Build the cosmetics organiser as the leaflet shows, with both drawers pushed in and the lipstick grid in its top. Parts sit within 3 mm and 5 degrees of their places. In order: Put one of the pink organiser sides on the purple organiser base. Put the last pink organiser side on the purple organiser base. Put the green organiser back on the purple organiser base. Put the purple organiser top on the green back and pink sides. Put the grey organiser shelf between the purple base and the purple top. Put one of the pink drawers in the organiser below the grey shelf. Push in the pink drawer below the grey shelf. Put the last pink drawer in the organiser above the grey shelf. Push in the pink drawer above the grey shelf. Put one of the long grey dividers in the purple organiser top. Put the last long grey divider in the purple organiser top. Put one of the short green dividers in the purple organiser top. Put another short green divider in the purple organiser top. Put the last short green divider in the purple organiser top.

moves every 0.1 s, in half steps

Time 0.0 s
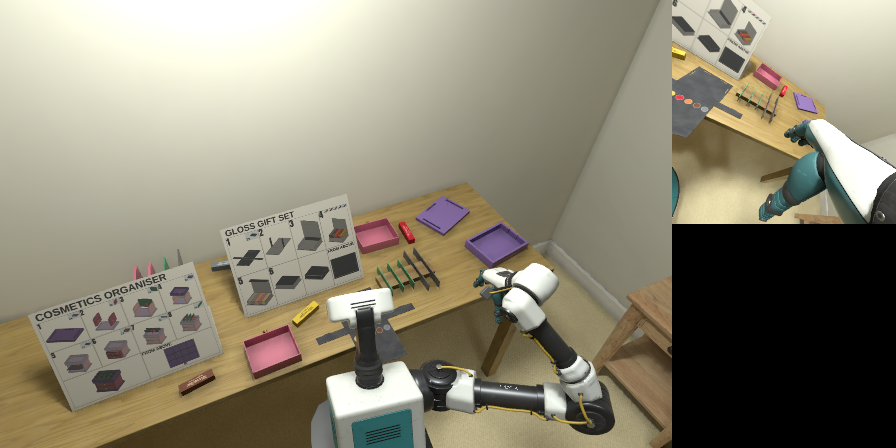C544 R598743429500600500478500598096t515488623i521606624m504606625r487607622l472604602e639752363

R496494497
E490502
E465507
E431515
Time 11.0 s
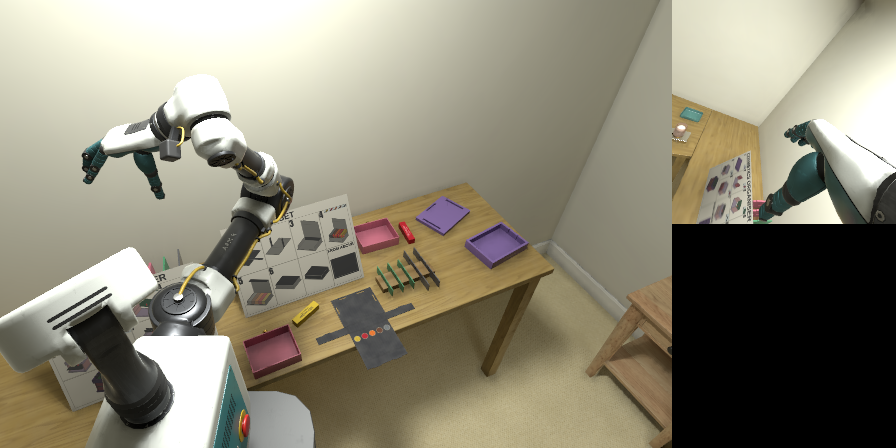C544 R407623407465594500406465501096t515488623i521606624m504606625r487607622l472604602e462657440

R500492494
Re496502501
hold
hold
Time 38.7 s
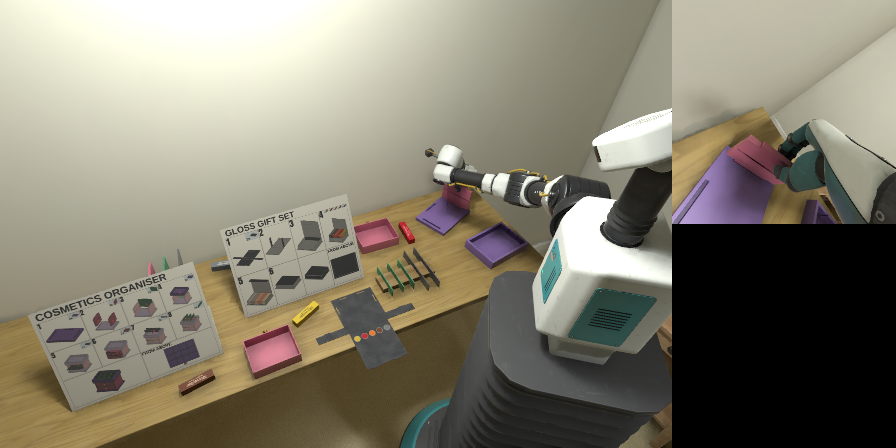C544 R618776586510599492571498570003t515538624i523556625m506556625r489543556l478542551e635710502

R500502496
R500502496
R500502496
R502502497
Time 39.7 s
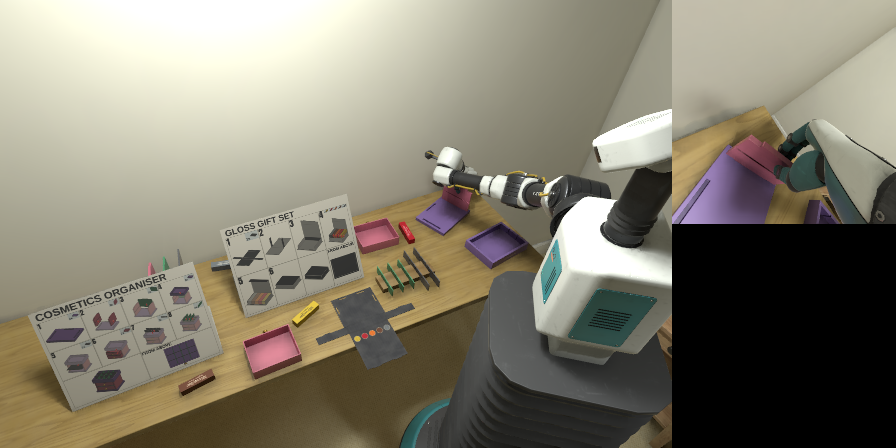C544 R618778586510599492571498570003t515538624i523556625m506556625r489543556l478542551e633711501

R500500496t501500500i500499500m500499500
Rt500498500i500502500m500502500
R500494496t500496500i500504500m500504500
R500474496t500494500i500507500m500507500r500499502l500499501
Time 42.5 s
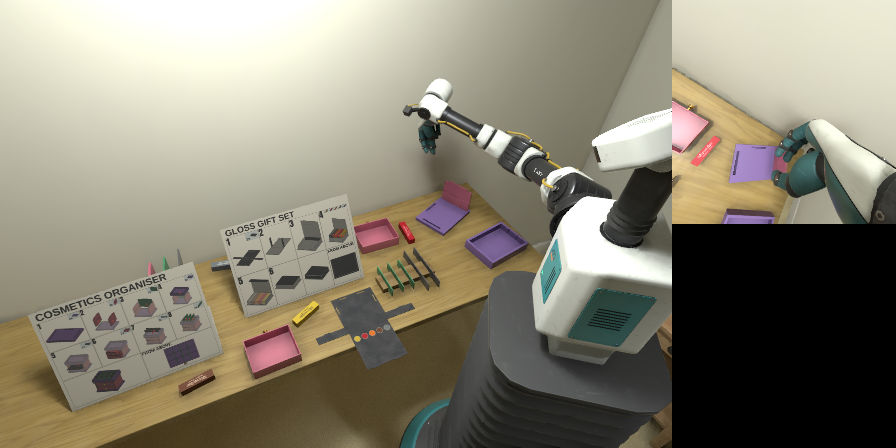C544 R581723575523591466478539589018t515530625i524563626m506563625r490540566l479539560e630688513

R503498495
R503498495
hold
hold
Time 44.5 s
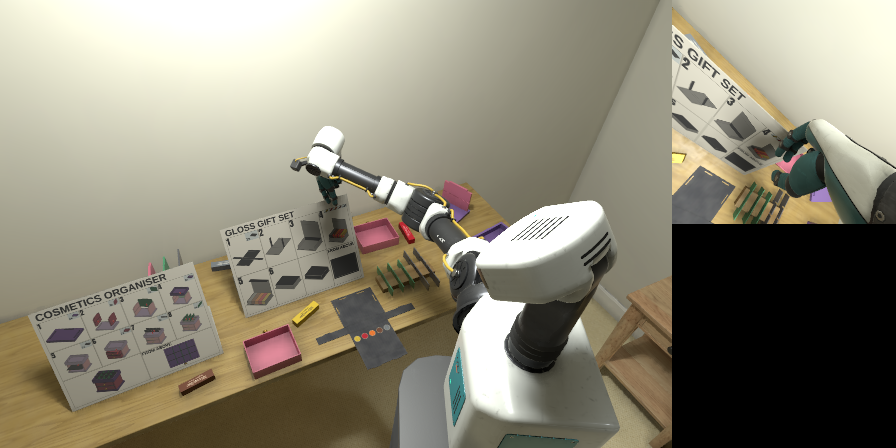C544 R496724511528591470464539585018t515530625i524563626m506563625r490540566l479539560e555688457

B523533512
B518525509
B512517506
B506509503
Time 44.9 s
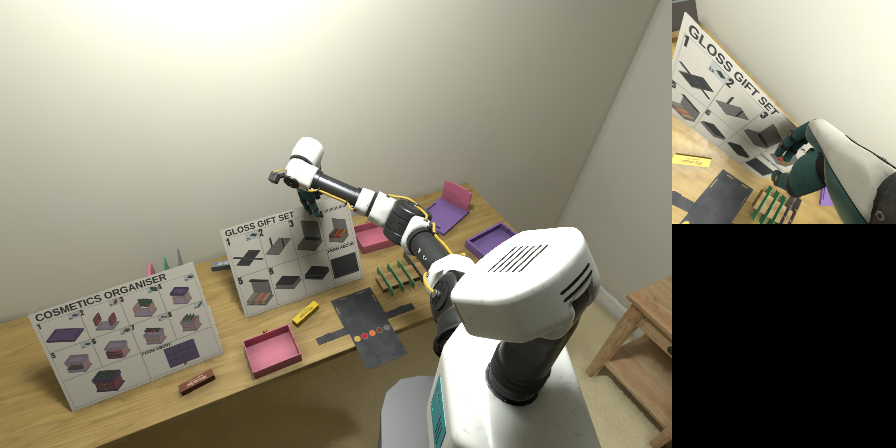C544 R481724498529591471462539584018t515530625i524563626m506563625r490540566l479539560e543688446

B503502501
B506499501
B511499503
B517499505
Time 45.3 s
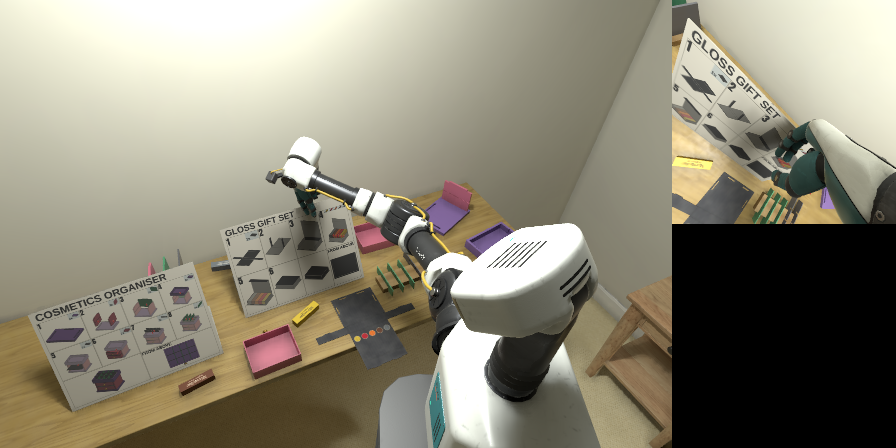C544 R480724499529591471461539584018t515530625i524563626m506563625r490540566l479539560e539688446

B524499506
B529499507
B534499509
B537499510
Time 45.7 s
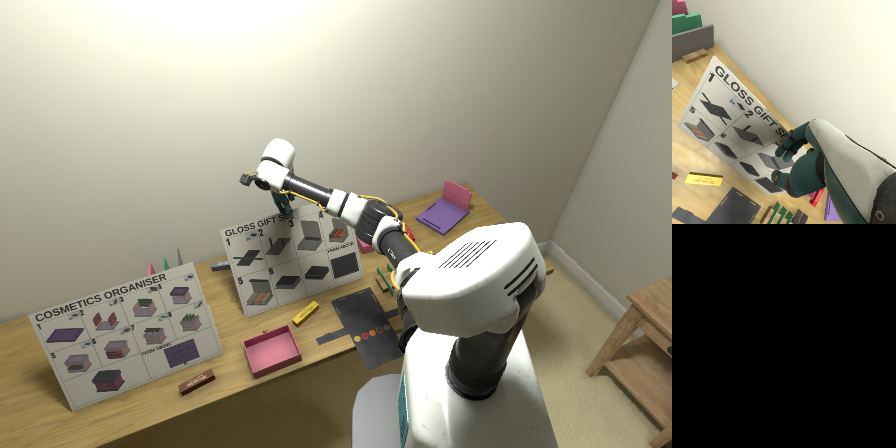C544 R460724497530591472459539583018t515530625i524563626m506563625r490540566l479539560e525688446

B541498511
B544498512
B548498513
B549498513
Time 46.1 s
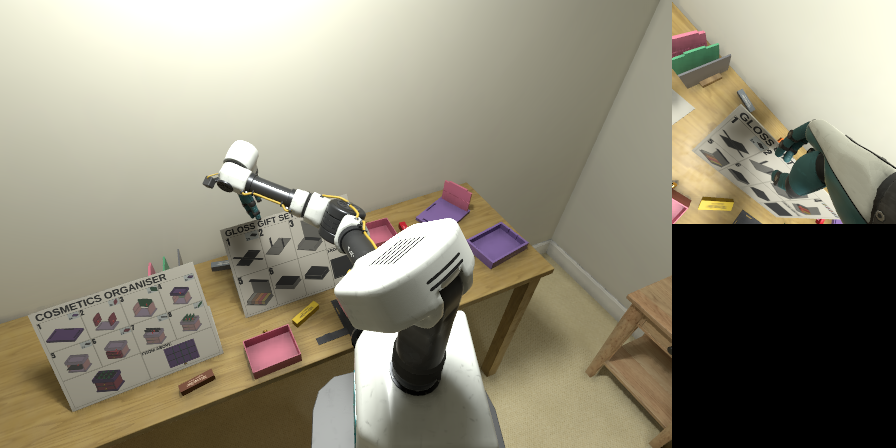C544 R435724496531591473456539581018t515530625i524563626m506563625r490540566l479539560e502688447

B551498514
B551499514
B552499514
B550498513
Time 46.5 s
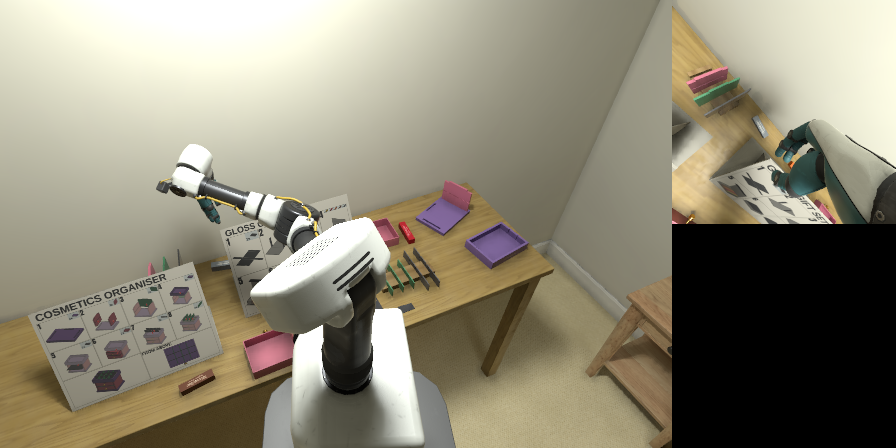C544 R406724492532591474453539579018t515530625i524563626m506563625r490540566l479539560e475688447

B550498513
B548498513
B545498512
B542499511
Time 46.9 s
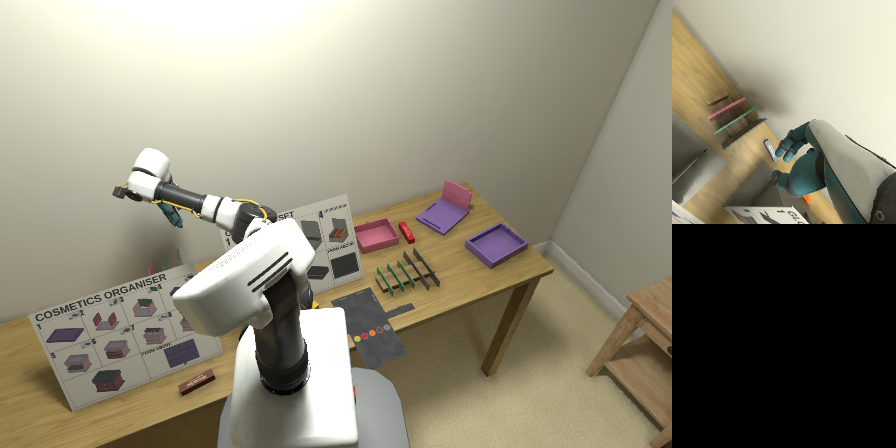C544 R382724489533591475451539578018t515530625i524563626m506563625r490540566l479539560e450688446

B539499511
B535499510
B530499508
B525499506
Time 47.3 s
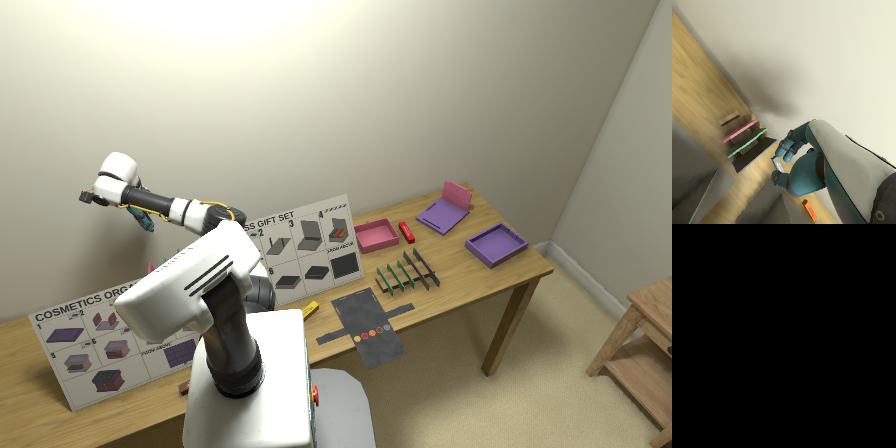C544 R362724485534591476448539576018t515530625i524563626m506563625r490540566l479539560e431688444

R506496498 B519499505
B514499504
B508499502
hold
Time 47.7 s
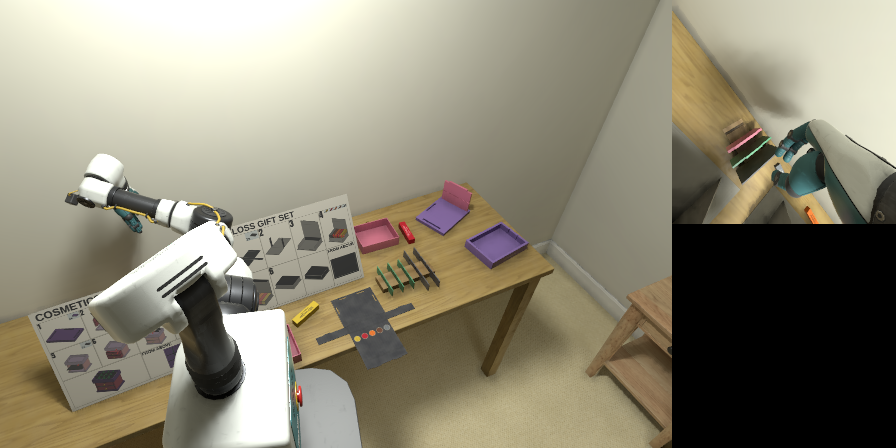C544 R354724484534591476447539576018t515530625i524563626m506563625r490540566l479539560e424688444

hold
R501508492500490503500
R493522488500476503500
R485538487499462506500
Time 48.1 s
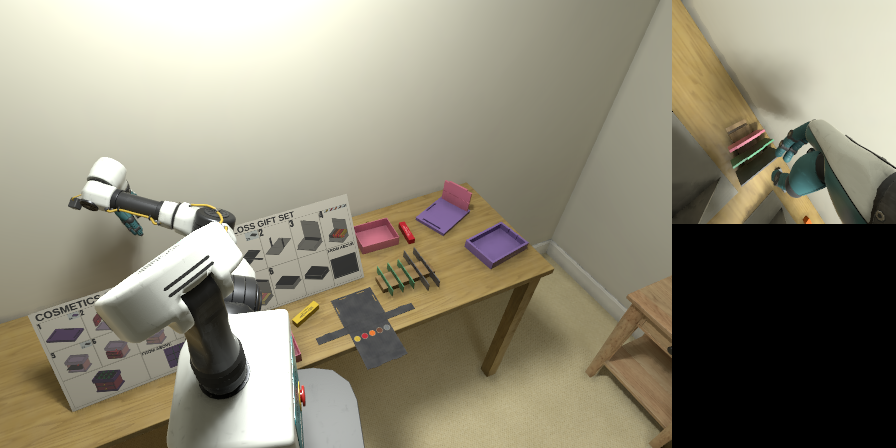C544 R353727483535591480439539569018t515530625i524563626m506563625r490540566l479539560e424689443

R480548488499454508500
R481556492499448511500
R482558496499448511500
R486556498498446514500
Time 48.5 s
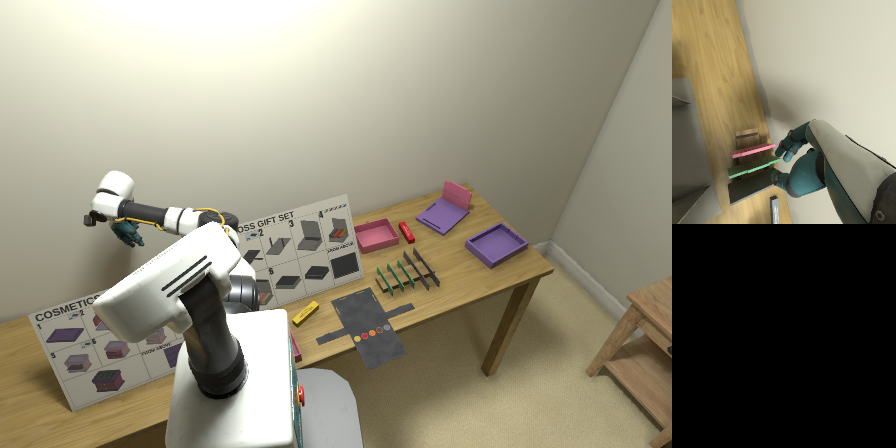C544 R349738483534593490418535546018t515530625i524563626m506563625r490540566l479539560e427691443

R489556496498446517500
R492556496500446520500
R492558496503448523500
R492558499505450526500
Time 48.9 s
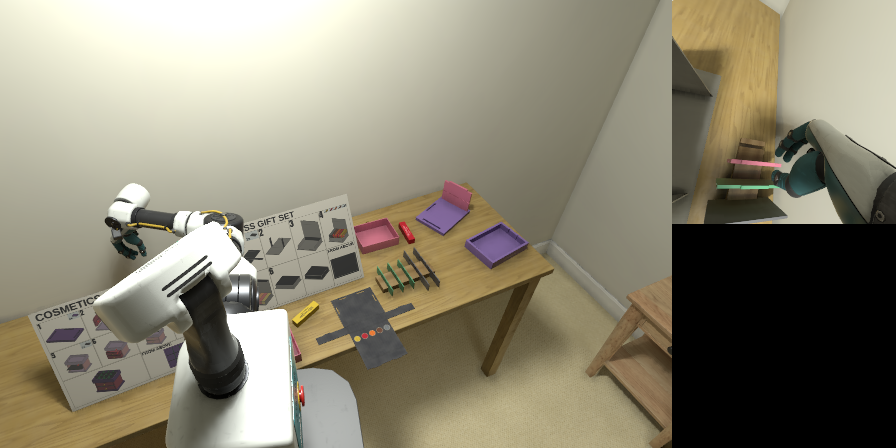C544 R346752483521598503402521507018t515530625i524563626m506563625r490540566l479539560e430693444

R497554502506452528500
R504546502508454527500
R510536503508460524500
R510522500508470519500
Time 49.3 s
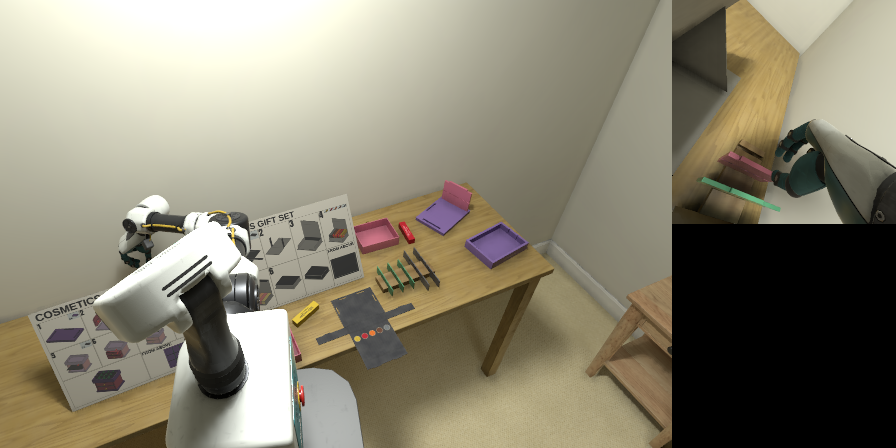C544 R345761484504599511402506480018t515530625i524563626m506563625r490540566l479539560e434694444

R509510498505480514500
R508502497503490508500
hold
hold
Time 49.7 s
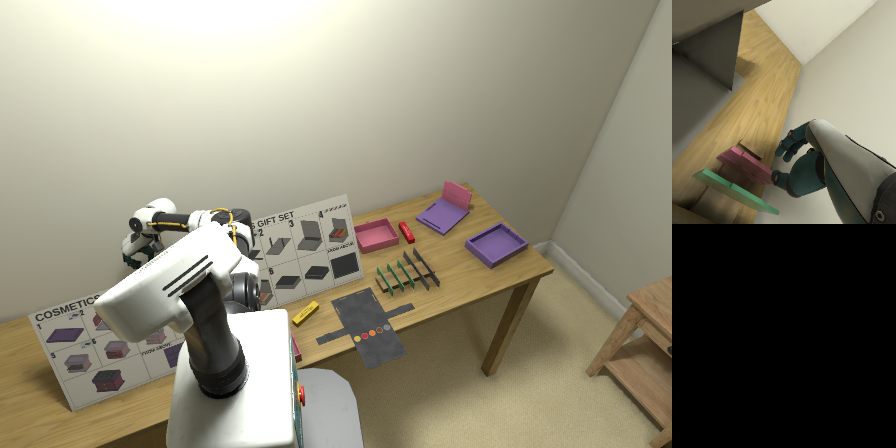C544 R346763484496599513404500471018t515530625i524563626m506563625r490540566l479539560e436692445

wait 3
R502496496
R499496496500498500500
hold
R501494494
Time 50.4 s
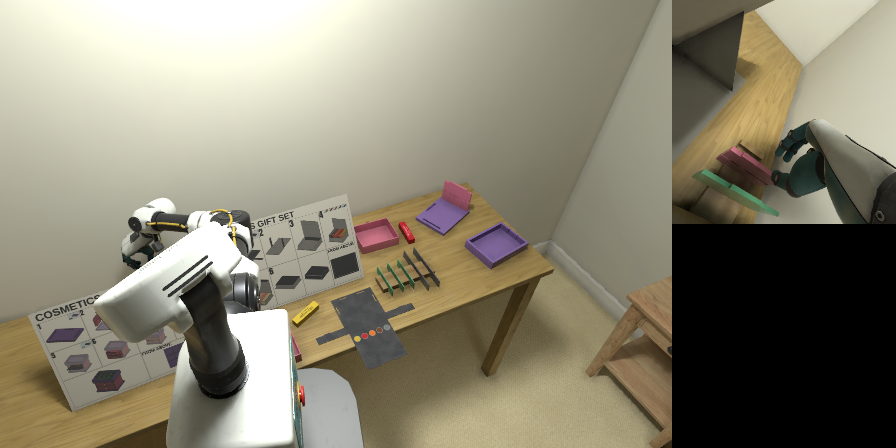C544 R346763484496599513405500470018t515530625i524563626m506563625r490540566l479539560e435693445

hold
hold
hold
R504516499
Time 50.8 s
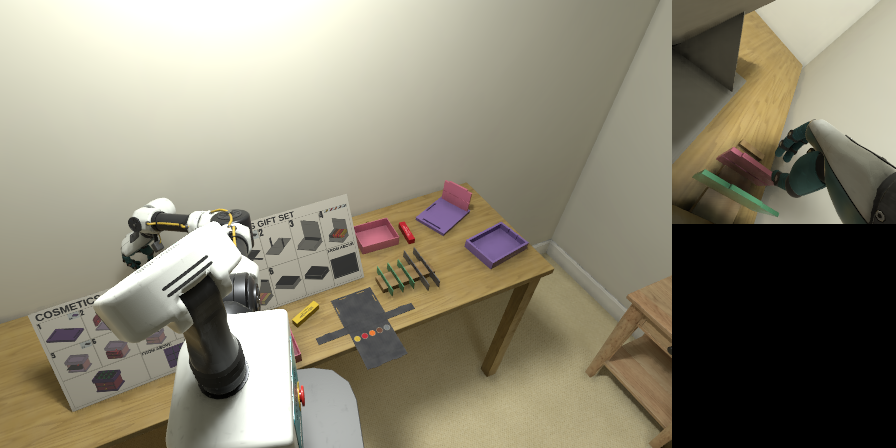C544 R346763484496599513405500470018t515530625i524563626m506563625r490540566l479539560e435692445

R506536501
R505552496
R503554498
R502548496
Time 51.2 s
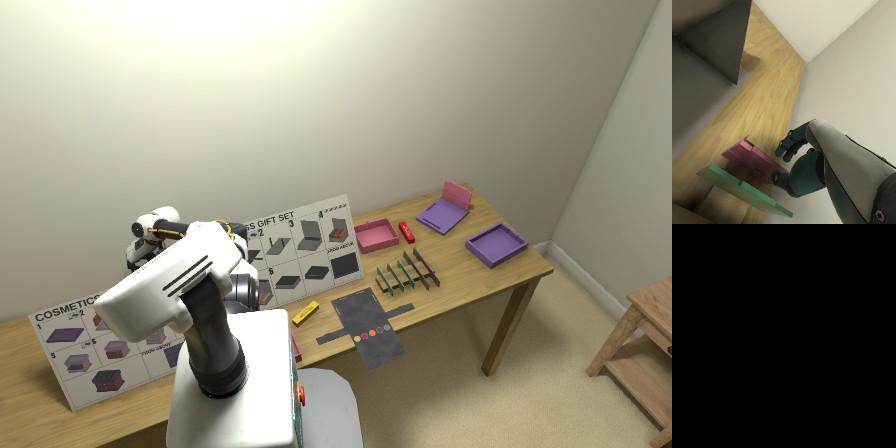C544 R346773485496599513405500470018t515530625i524563626m506563625r490540566l479539560e431700441

R501536494
R501518494
R504504495
hold
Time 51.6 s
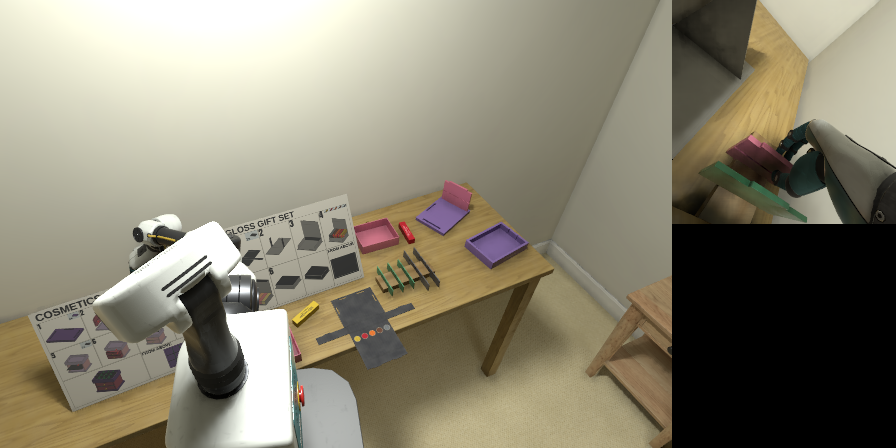C544 R346779484496599513405500470018t515530625i524563626m506563625r490540566l479539560e427704437

hold
hold
hold
Rt500506500i500494500m500495500
hold
